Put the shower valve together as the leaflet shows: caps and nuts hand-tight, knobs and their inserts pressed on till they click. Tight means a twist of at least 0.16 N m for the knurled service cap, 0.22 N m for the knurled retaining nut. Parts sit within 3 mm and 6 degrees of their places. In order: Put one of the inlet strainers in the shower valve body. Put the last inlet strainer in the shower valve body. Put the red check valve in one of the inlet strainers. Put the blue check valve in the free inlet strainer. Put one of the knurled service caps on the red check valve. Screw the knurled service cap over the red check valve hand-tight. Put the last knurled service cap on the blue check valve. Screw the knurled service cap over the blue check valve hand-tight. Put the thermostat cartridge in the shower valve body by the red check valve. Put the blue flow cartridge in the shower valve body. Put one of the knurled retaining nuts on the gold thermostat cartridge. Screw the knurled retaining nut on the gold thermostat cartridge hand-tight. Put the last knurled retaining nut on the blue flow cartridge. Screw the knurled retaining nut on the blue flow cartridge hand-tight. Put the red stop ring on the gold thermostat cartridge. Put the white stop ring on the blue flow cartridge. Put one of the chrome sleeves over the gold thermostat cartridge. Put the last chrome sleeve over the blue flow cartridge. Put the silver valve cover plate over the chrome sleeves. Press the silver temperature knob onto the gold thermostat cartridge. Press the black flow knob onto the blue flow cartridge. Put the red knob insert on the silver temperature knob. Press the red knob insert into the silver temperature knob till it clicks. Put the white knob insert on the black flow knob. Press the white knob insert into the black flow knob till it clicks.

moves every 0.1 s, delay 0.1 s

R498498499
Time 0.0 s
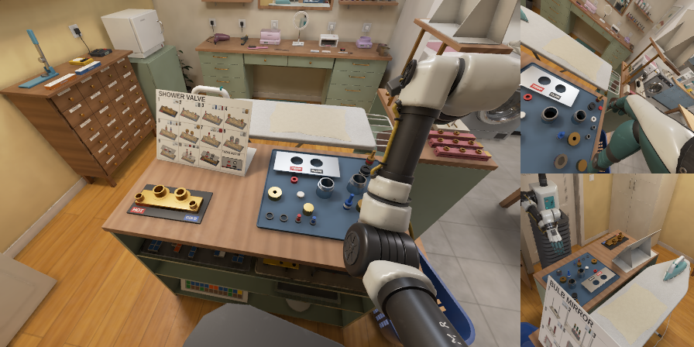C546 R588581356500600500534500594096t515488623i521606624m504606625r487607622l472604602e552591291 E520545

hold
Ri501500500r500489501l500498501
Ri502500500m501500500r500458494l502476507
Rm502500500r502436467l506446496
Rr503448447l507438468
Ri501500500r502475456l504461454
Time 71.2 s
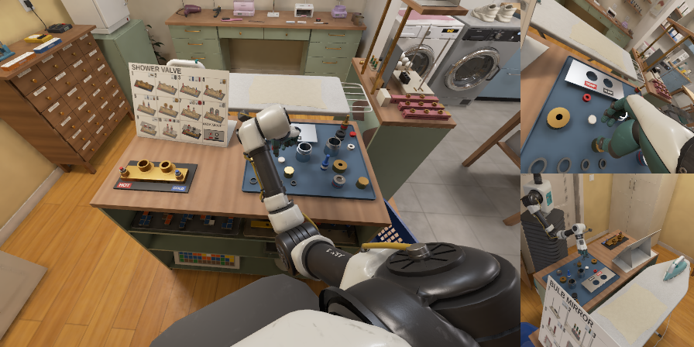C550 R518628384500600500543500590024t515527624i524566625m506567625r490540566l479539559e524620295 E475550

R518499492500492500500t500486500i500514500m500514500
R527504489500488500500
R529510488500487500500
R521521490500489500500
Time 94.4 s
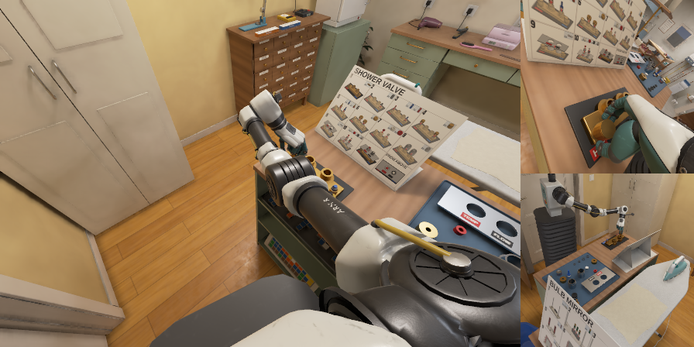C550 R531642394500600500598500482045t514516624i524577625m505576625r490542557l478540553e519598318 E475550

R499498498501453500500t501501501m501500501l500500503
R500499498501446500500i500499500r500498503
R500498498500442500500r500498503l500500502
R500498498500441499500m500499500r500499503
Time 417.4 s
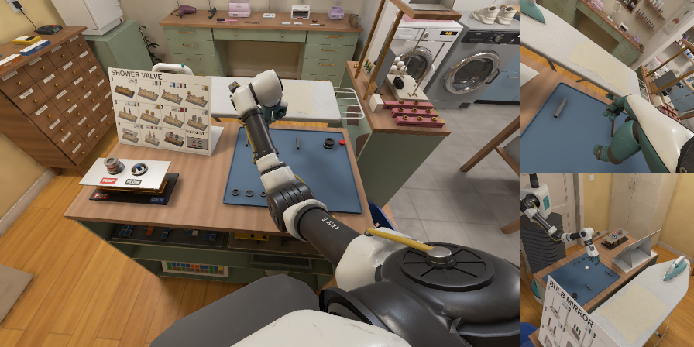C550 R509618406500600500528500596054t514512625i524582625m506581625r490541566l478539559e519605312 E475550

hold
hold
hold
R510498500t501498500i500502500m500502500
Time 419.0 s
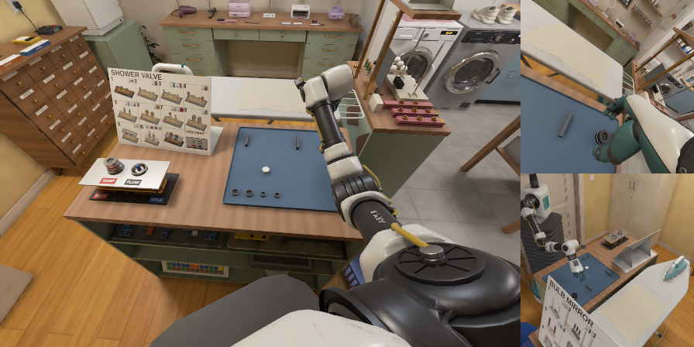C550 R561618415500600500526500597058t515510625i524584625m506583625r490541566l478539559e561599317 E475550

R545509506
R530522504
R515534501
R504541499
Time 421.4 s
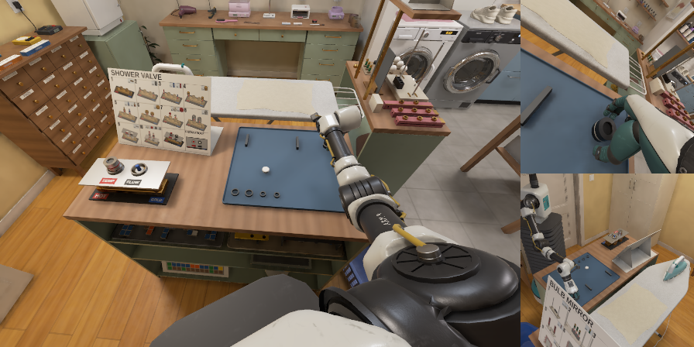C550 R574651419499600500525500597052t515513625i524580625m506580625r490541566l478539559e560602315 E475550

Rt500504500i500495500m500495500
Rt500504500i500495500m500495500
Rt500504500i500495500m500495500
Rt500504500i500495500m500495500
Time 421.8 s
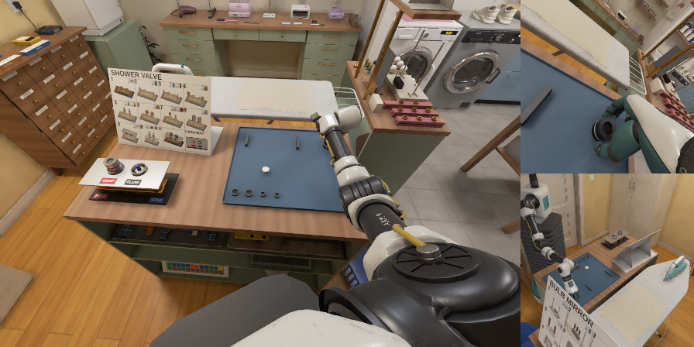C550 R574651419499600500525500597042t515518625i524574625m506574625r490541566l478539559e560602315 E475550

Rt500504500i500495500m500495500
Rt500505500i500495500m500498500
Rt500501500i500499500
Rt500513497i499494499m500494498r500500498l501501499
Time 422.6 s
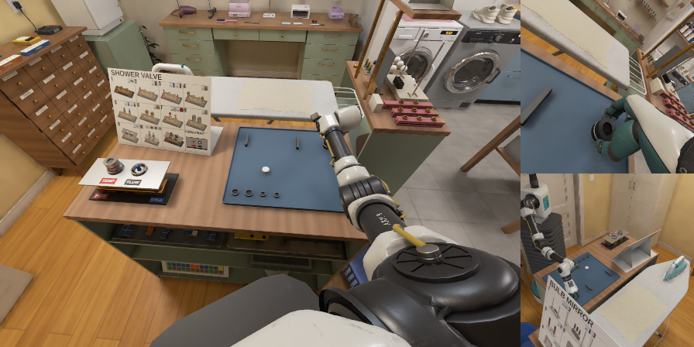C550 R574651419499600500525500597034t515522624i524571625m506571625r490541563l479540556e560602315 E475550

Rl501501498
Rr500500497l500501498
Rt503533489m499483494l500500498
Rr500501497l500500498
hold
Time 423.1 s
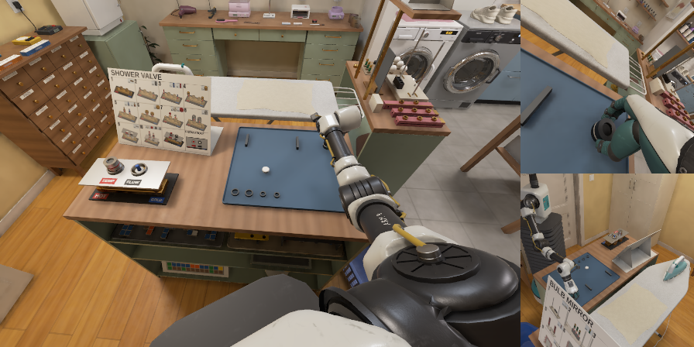C550 R574651419499600500525500597033t515522624i524570625m506570625r490541560l479540554e560602315 E475550

R500497499r500501497l500501498
hold
hold
Rr500501499l500501499
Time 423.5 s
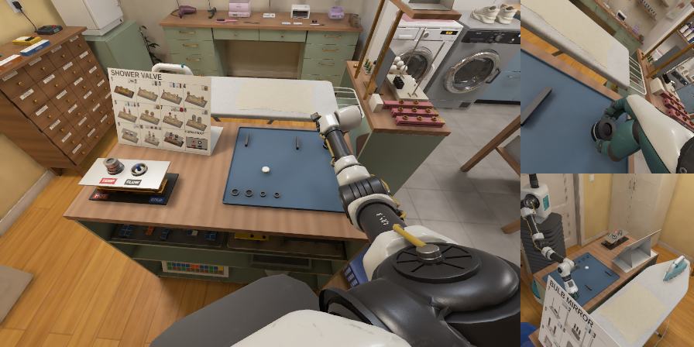C550 R574651419499600500525500597033t515522624i524570625m505570625r490542556l478542551e560602315 E475550

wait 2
R500488498
R500477498
R500463498
R499455498
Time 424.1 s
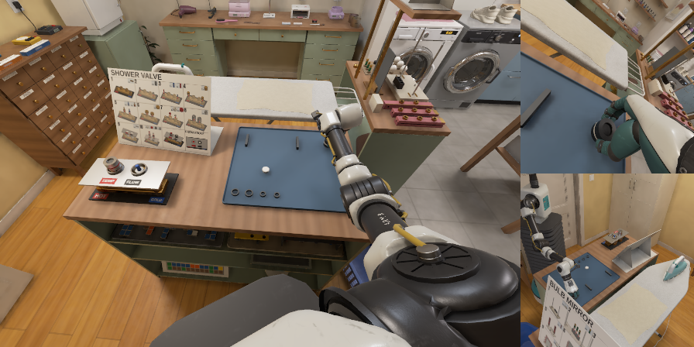C550 R574646419500600500525500597033t515522624i524570625m505570625r490542556l478542551e562601315 E475550

R499448498
R499446497
R495450492500500500500
R491455485
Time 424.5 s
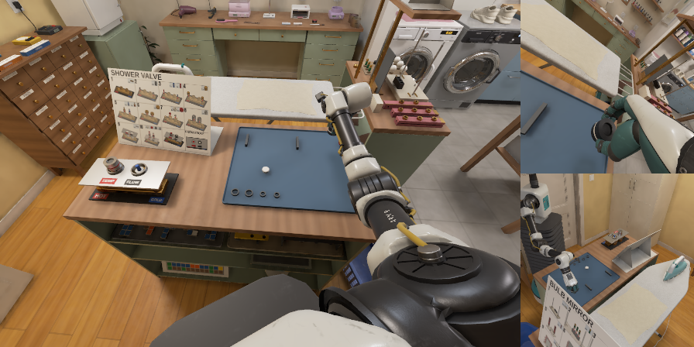C550 R573625418500600500525500597033t515522624i524570625m505570625r490542556l478542551e566597316 E475550

R486469476
R484482471
R485493473500501500500
R488498480
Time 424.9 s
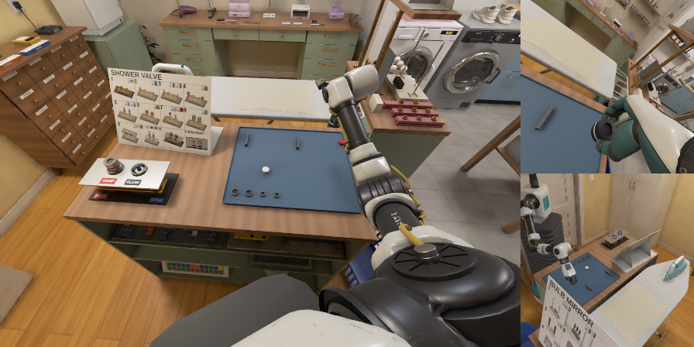C550 R568616409500600501525499597033t515522624i524570625m505570625r490542556l478542551e571600311 E475550

R493499489
R497499495
hold
hold
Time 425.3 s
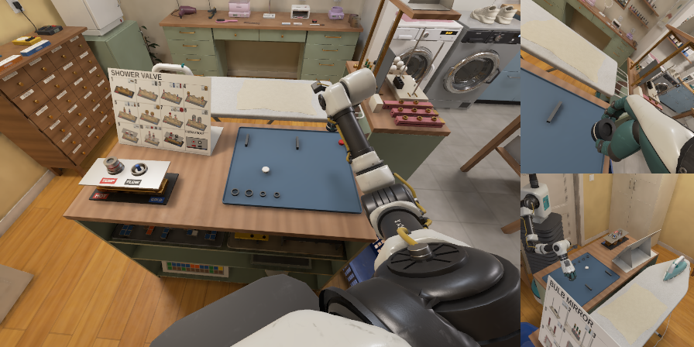C550 R566617406500600501526499597033t515522624i524570625m505570625r490542556l478542551e572602309 E475550

hold
B500500502
B500502510
B499505520
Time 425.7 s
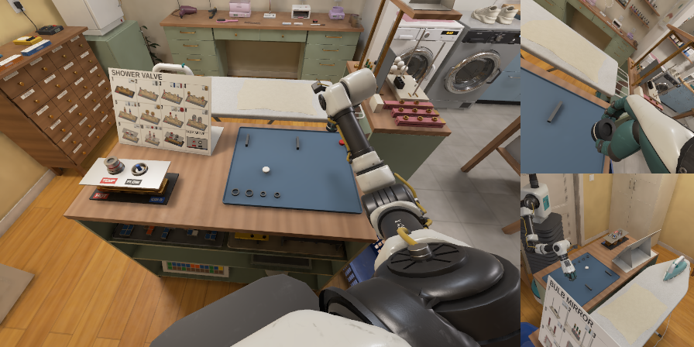C550 R566617406500600501526499597033t515522624i524570625m505570625r490542556l478542551e572601310 E475550

B498507531
R497497498 B498509540
B498512549
B497514558
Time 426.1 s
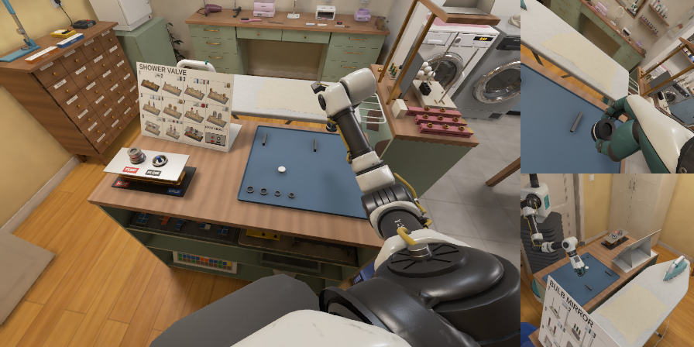C550 R566617406500600501526499597033t515522624i524570625m505570625r490542556l478542551e572602309 E475550

R499498499500500499500 B496515565
B496516571
B496517577
B496518577
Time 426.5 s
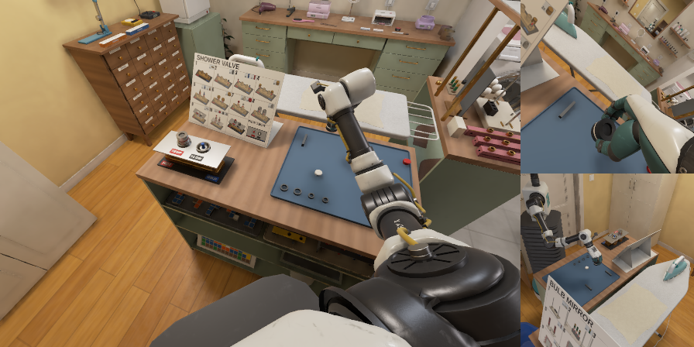C550 R566617406501600500526499597033t515522624i524570625m505570625r490542556l478542551e572602310 E475550

B495519580
B495518581
B495518579
B496517576
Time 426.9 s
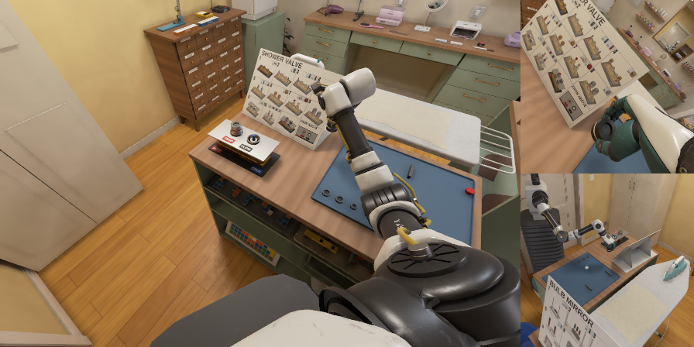C550 R566617406501600500526499597033t515522624i524570625m505570625r490542556l478542551e572602309 E475550

B496516571
B497515566
B497514558
B497511549
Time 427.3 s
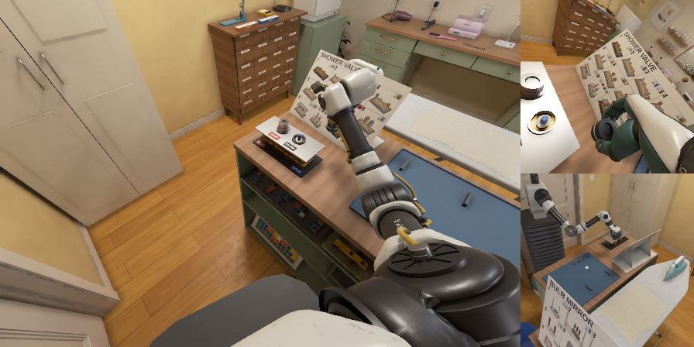C550 R567617406501600500526499597033t515522624i524570625m505570625r490542556l478542551e572602310 E475550

B498509540
B499507531
B499505519
B499502509
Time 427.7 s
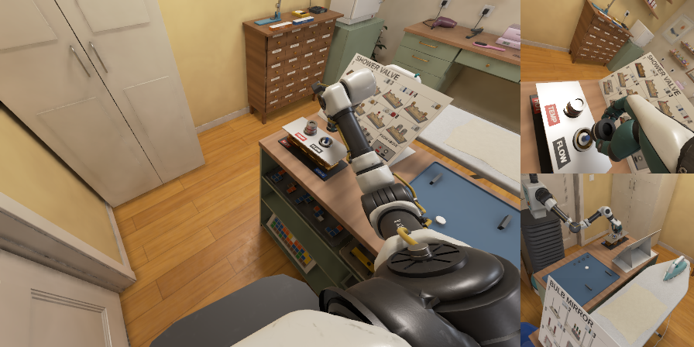C550 R567617406501600500526499597033t515522624i524570625m505570625r490542556l478542551e572602310 E475550

hold
hold
hold
hold
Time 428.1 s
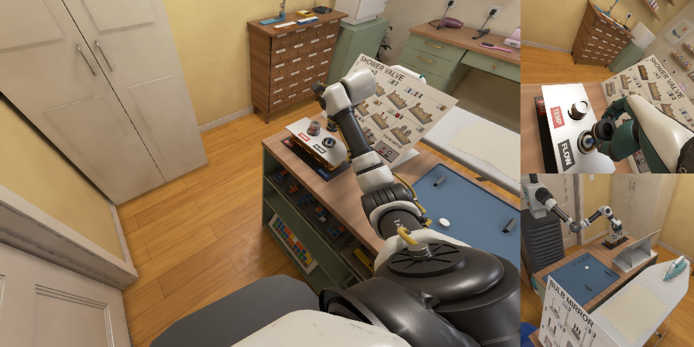C550 R566617406500600500526499597033t515522624i524570625m505570625r490542556l478542551e572602310 E475550

hold
R501503497
R504508496500501500500
R504512497
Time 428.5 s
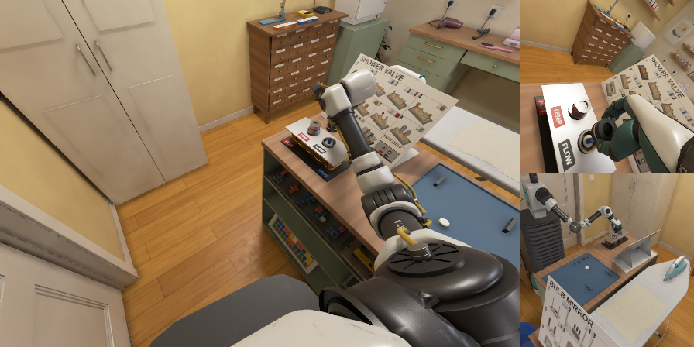C550 R567619406501600500526500597033t515522624i524570625m505570625r490542556l478542551e573602309 E475550

R501512498
R499509499
R499504498
R499500499
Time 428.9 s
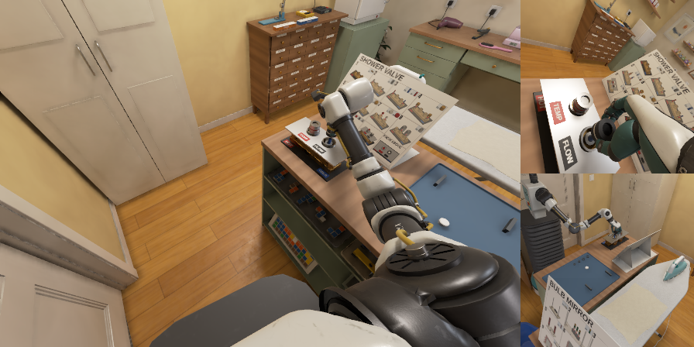C550 R568623406501600500527500596033t515522624i524570625m505570625r490542556l478542551e573603307 E475550

R499500499
hold
hold
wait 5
R498502495500500501500
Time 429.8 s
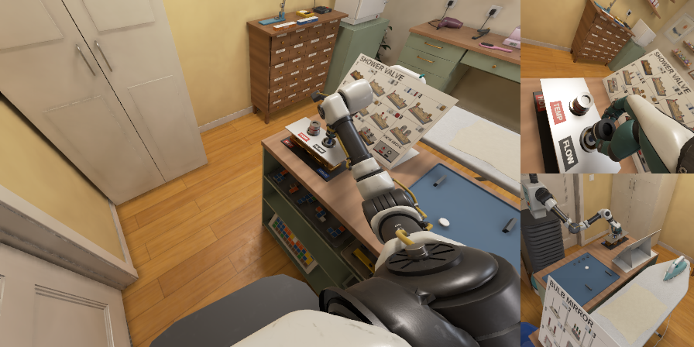C550 R568623406500600500527500596033t515522624i524570625m505570625r490542556l478542551e573604307 E475550

R497506491
R498508492
R499508496
R500509498
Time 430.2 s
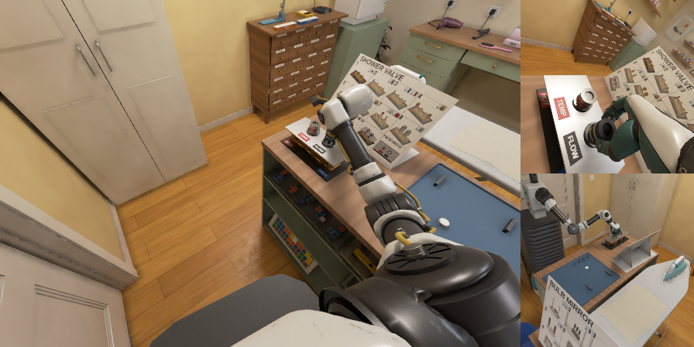C550 R567627404500600500527500596033t515522624i524570625m505570625r490542556l478542551e574605305 E475550

R499510499
R499510498
R499506498
R499503498
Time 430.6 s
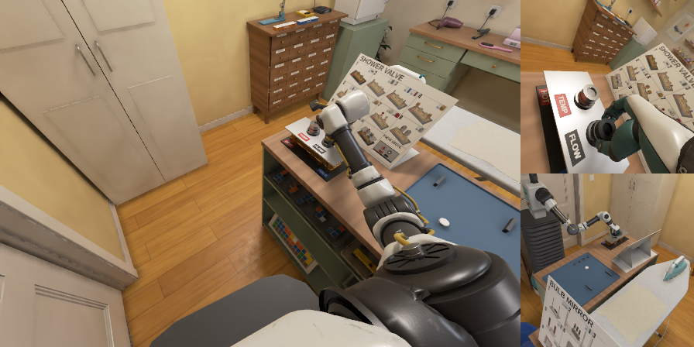C550 R567630404500600501527499596033t515522624i524570625m505570625r490542556l478542551e574606304 E475550

R498504499
R498504498
hold
R499501498
R498498498
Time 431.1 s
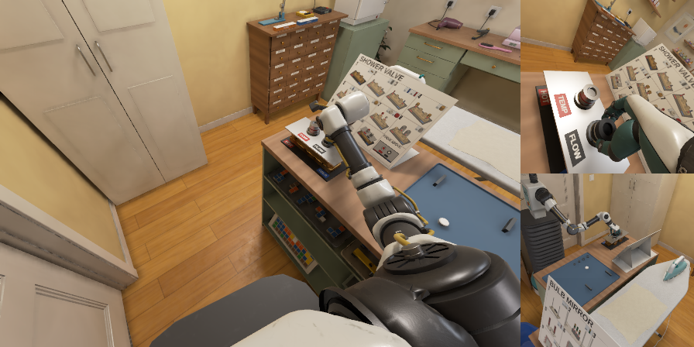C550 R567630404500600501527499596033t515522624i524570625m505570625r490542556l478542551e574606304 E475550

R498496498t505532489i497482495m501483493r499501499
R498495498
R498494498
hold
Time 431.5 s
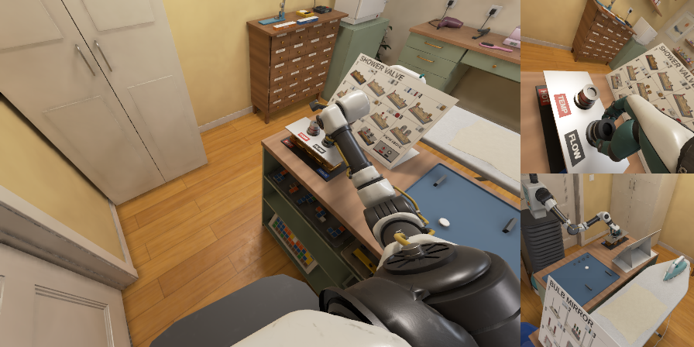C550 R567630403500600500527500596034t516522624i523570625m506571625r490543556l478542551e574606303 E475550

hold
R498495498t502517496i499491498m500491497
R498495498500499500500t500499500i500499500m500499500
Rt500498500i500502500m500502500
R498494499500500500500t500496500i500504500m500504500
R498489499t500490499i499509499m500509499r500499502l500499501
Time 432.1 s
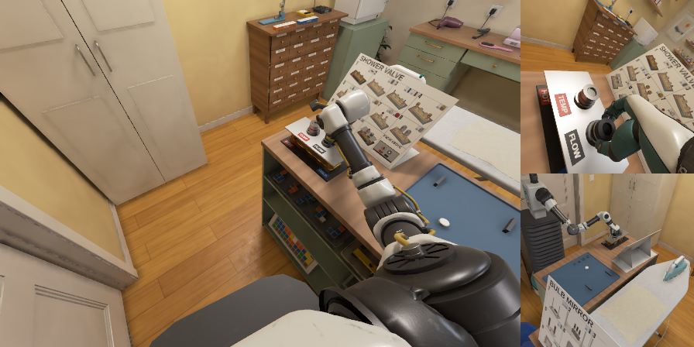C550 R567630403500600500526500597038t515520624i524573626m506573626r490543556l478542551e574606304 E475550

R499483499t500491500i500510500m500510499r501497503l501497503
R500477499t500494500i500506500m500506500r500499505l500499504
R501474499t500499500r500499504l500499503
R500477499t500501500m500499500r500501505l501499506
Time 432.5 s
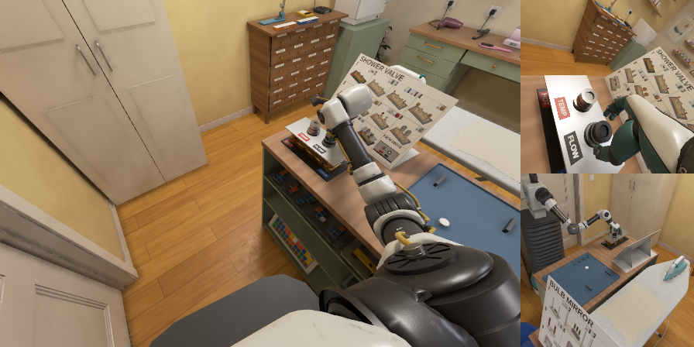C550 R567623404500600500526500596056t515511624i524582626m506583625r490541560l478540554e575603306 E475550

R499483499r500499505
R499490499r500499504
Rr500500502
Rr500500501
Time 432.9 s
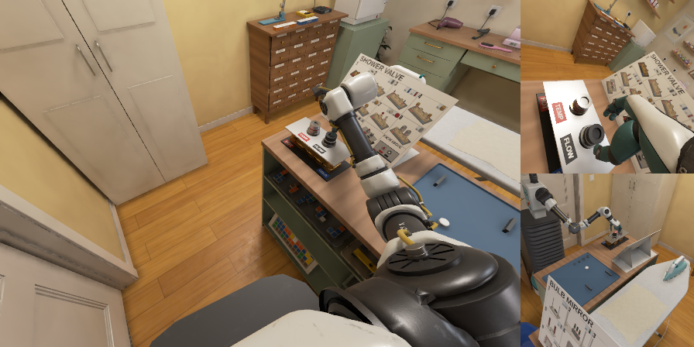C550 R567618404500600500526500596054t515512624i524582626m506582625r490540565l479539559e575602307 E475550

hold
hold
B500499498
B500497491
B499493480
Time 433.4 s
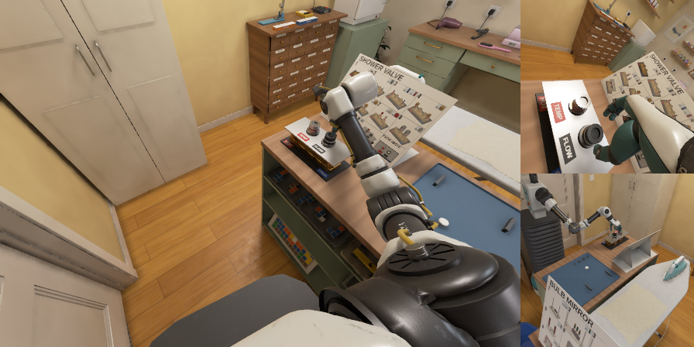C550 R567618404500600500526500596054t515512624i524582626m506582625r490540566l479539559e575602308 E475550

B498489469
B498485459
B498482450
B497479441
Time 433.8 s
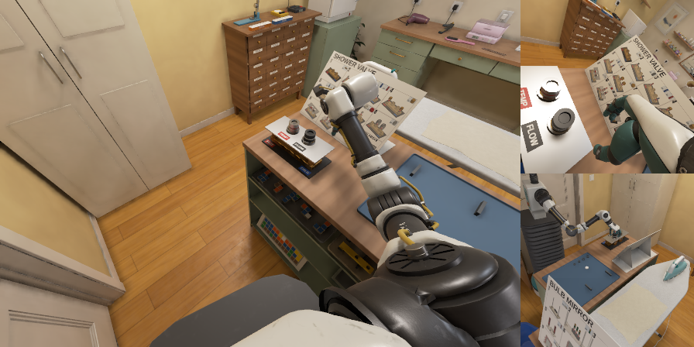C550 R568618404500600500526500596054t515512624i524582626m506582625r490540566l479539559e576602307 E475550

B497477435
B496475429
B496473425
B495472422
